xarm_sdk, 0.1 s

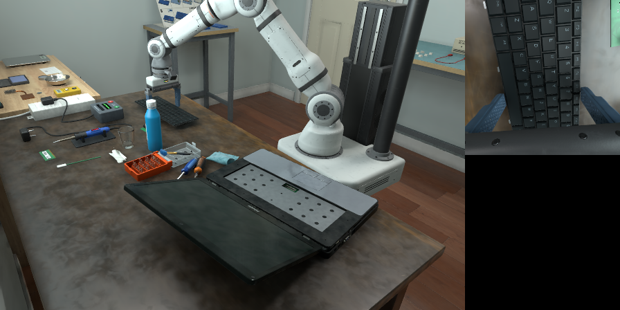R 417 -472 31, 0 0 -100, 99 10 0, 107. Base. Camera 945 730 546, -51 -71 -49, -82 57 2
arm.set_servo_cartesian([416.7, -471.9, 31.0, -179.9, -0.1, 95.9])
arm.set_gripper_position(829)
base.move(0.0, 0.0, 0.0)

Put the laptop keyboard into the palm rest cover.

arm.set_servo_cartesian([415.9, -471.4, 36.8, -179.9, -0.1, 95.9])
arm.set_gripper_position(752)
base.move(0.1, 0.0, 0.0)
